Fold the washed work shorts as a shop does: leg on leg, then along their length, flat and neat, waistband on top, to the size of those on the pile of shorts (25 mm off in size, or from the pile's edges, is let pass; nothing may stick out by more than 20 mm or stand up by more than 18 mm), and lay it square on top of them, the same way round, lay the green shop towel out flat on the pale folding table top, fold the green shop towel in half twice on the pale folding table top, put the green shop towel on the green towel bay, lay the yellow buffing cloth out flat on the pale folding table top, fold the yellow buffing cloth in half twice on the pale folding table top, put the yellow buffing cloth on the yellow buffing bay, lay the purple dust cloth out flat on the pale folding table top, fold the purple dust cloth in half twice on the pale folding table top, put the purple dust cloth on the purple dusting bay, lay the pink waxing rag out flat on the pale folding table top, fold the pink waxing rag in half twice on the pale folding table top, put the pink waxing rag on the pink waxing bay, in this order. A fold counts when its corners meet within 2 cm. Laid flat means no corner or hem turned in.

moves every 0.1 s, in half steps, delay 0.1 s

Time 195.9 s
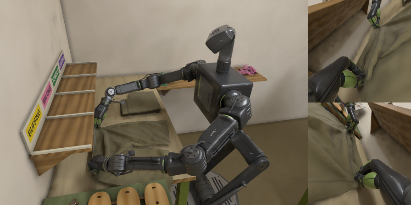C531 R416704514476595482471476407000t518562616i525548623m505544621r490543556l478542551e499657578 L435704428467594509574531440000t514458624i524452625m506451625r490457556l478458551e539648395

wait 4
Rt500505496i496493496m500497497r500499501l500499501
Rt498483505i499506501m501512503r500497503l501498503
Rt498470508i500519503m501519504r500498508l501497505 L504500497
Rt497462509i501522503m501527505r500499505l501498506
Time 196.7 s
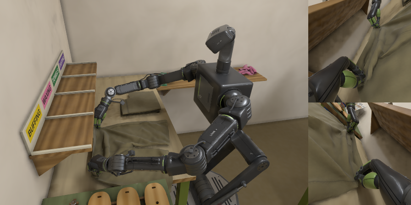C531 R416704514476595482472476407000t518562615i524548622m505544620r490542557l478541552e499657578 L435704428467594509574531440000t514458624i524452625m506451625r490457556l478458551e539648395

Rt498455510i501524503m501531506r500500503
Rt498446511i500527504m502533506r500500502l500501503 L504500497
Rt499440510i501532504m503530504l500500502
Rt500478502i498508501m501506501r500500502
